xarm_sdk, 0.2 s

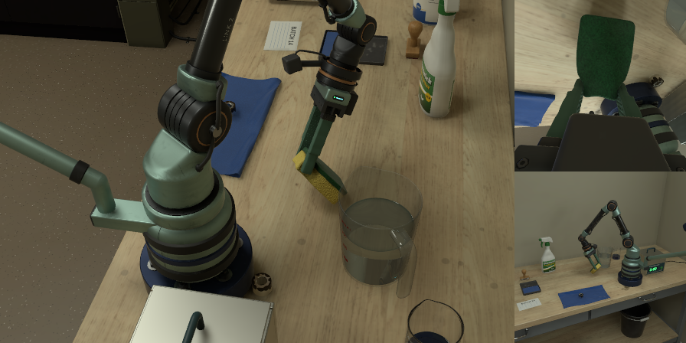R 194 -139 87, -41 29 -87, -89 -35 30, 39. Camera -598 -287 825, 70 21 -69, 22 -97 -7
arm.set_servo_cartesian([193.9, -139.0, 87.0, 161.1, 23.6, -76.2])
arm.set_gripper_position(419)

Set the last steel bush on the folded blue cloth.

arm.set_servo_cartesian([202.9, -158.0, 85.6, 167.4, 24.3, -66.6])
arm.set_gripper_position(391)
